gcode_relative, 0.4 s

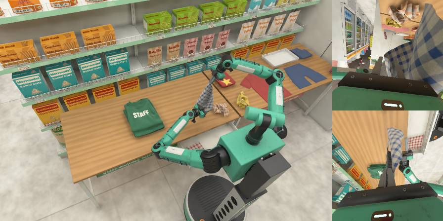R 614 -96 1262, 13 31 -94, -99 1 -14, 2. L 549 -93 1027, 7 -99 -10, 100 7 0, 30. Base. Camera -292 762 2359, 56 -30 -77, -43 -90 4

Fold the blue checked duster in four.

T1 G91 G1 X0.0 Y0.0 Z0.0 A0.0 B0.0 C0.0 S0.2
T2 G91 G1 X-1.0 Y-6.7 Z-1.3
